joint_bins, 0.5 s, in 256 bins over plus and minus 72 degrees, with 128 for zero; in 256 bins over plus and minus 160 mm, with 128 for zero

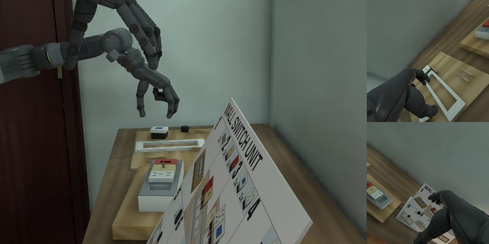R joints 134 45 -76 111 -87 102 -114, 435 -162 333, 0 0 -100, 100 0 0, 96, tips 15 -12 123, 21 106 124, 4 106 125, -13 107 122, -28 104 102. L joints 68 86 -48 104 88 -64 5, 484 440 106, 0 0 -100, -97 23 0, 61, tips 15 -9 125, 24 -85 125, 6 -85 125, -10 -40 66, -21 -39 59. Torso joints 181. Base. Camera 508 -849 422, 4 97 -26, 100 -5 -3

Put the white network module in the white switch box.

128 128 128 128 128 128 128 255 128 128 128 128 128 128 128 128 128 128 128 128 128 128 128 122 130 127 104 144 133 96 162 128 128 128 128 128 128 128 128 128 128 128 128 128 128 128 128 128 128 128
